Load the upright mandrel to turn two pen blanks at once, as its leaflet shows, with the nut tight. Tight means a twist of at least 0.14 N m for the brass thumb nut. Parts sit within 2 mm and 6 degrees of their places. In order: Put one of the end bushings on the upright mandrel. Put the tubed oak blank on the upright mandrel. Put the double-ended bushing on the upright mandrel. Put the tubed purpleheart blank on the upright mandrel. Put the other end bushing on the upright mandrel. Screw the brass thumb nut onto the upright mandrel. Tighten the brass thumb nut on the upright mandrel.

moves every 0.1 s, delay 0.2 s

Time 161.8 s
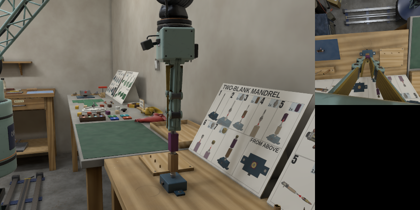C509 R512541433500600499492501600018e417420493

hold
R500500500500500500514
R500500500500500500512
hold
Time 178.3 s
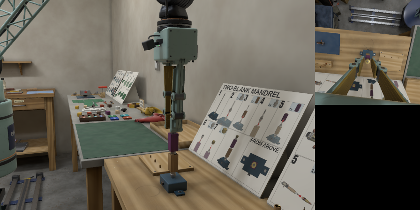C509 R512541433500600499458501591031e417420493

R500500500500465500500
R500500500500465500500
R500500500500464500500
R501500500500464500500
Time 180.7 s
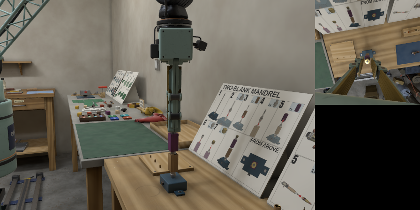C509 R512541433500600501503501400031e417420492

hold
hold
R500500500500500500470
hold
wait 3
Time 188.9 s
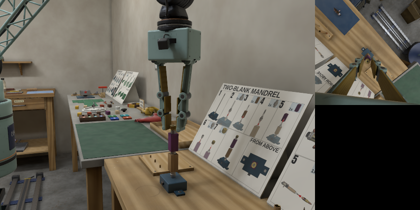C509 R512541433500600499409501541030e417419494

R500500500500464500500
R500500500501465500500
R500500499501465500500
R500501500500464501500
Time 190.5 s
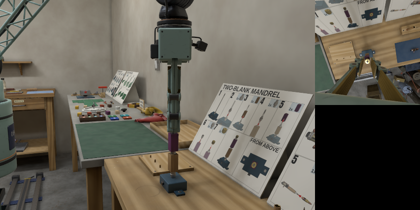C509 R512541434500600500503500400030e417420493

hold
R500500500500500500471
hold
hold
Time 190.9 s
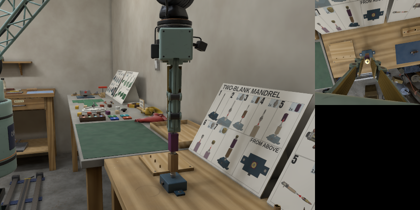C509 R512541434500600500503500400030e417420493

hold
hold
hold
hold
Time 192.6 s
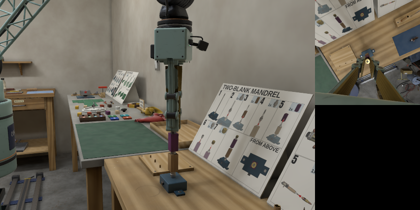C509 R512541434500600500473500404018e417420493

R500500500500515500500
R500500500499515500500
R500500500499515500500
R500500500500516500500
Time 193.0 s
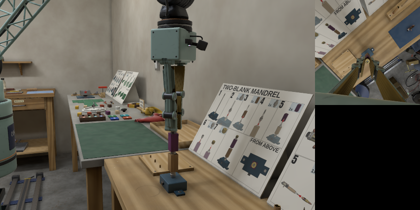C509 R512541434499600500452500412018e417420493

R500500500500516500500
R500500500500516500500
R500500500500515499500
R500500500500515500500
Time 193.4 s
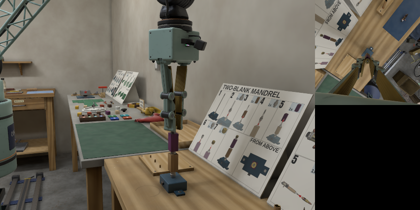C509 R512541433500600500430500428018e417420493

R500500500500516500500
R500500500500515500500
R500500500500509500500
hold
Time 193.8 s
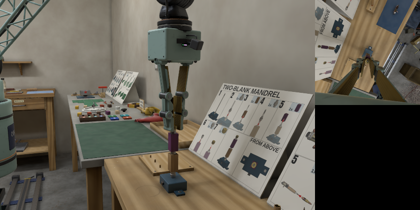C509 R512541433500600500416500445018e417420493

hold
R500500500500504500500
R500500500500516500500
R500500500500529500500
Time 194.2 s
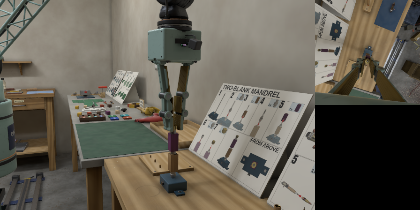C509 R512541433500600500414500449018e417420493

R500500500499535500500
R500500500499536500500
R500500500500490500500
R500500500501475500500
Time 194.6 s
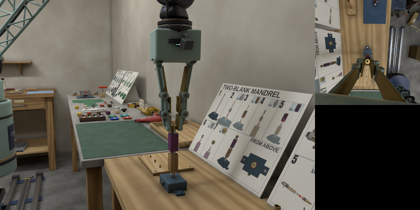C509 R512542433500600499401500485019e417420493

hold
hold
hold
R500500500500500500514
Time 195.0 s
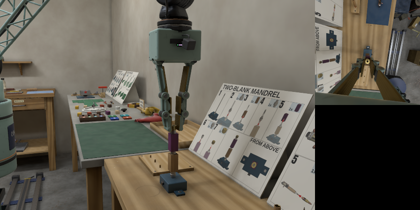C509 R512542433500600500404500471018e417420493

R500500500500500500511
hold
hold
hold
hold
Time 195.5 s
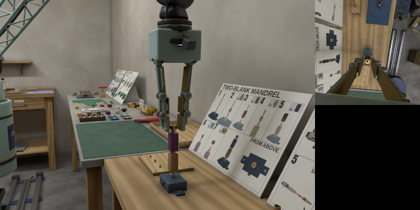C509 R512542433500600500404500471030e417420493

hold
hold
hold
R500500500500498500500
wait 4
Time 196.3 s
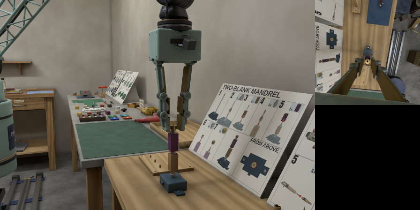C509 R512542433500600500405500469030e417420493

hold
R500500500500500500471
hold
hold
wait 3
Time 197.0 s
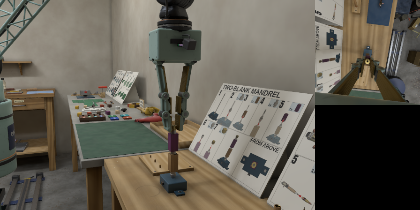C509 R512542433500600500405500469019e417420493

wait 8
R500500500500502500500
R500500500500506500500
R500500500500510500500
R500500500500510500500
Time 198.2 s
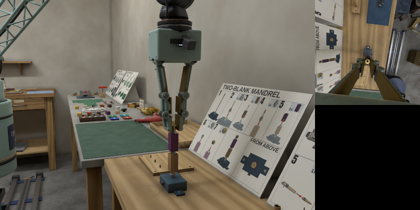C509 R512542433500600500404500471018e417420493

R500500500500508500500
R500500500500497500500
hold
hold
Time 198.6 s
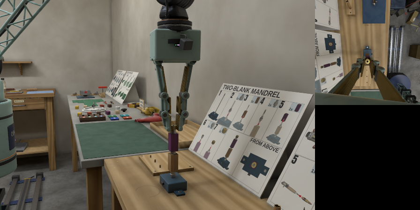C509 R512542433500600500402500479018e417420493

hold
hold
R500500500500500500514
R500500500500500500511
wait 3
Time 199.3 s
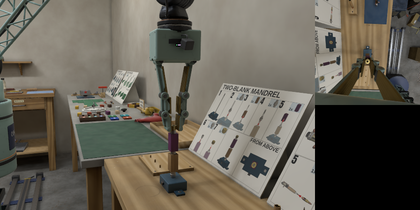C509 R512542433500600500403500477026e417420493

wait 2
R500498500500500500506
R500495500500500500515
R500491500
R500487500500500500528
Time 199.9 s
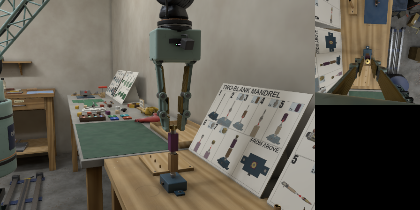C509 R512541433500600500403500477033e417420493

R500482500
R499477501500500500524
R498475500
R497473500500500501526
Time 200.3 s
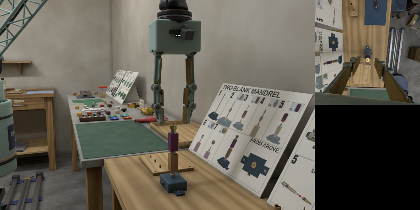C509 R512534433500600499403500477069e415417494

R494475499
R490477498501500500525
R485480497
R481481496500500500526
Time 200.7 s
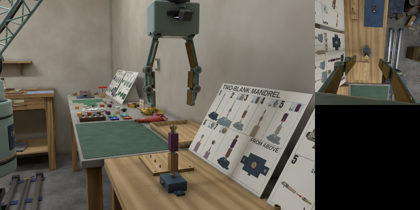C509 R509523433500600499403500477104e412412495

R479485497
R478487497500500501526
R476488497
R476489498501500501524
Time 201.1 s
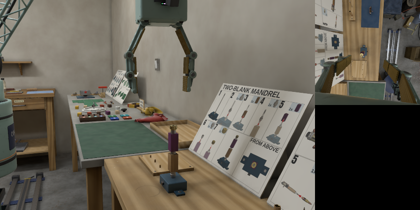C509 R502517432501600499403501477133e407405496

R477488498
R480488498500500501517
R482491498
R486493499500500501505
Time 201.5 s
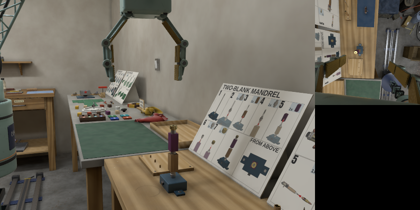C509 R491512431501600499403501476172e398395497

R491496499
R495497500
R497498500
hold
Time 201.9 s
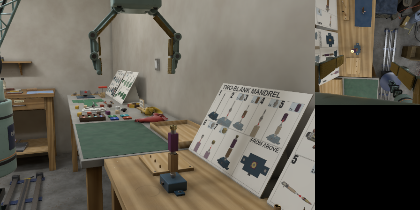C509 R487509430501600499403501476176e395392498

hold
hold
hold
hold
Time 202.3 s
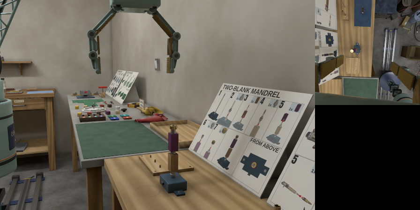C509 R487509430500600499403500476176e395392498

hold
hold
hold
hold
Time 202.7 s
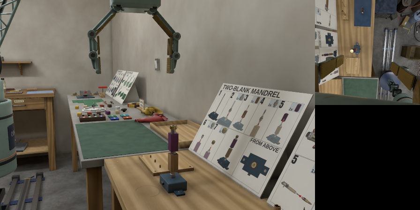C509 R487509430500600499403500476176e395392498

done
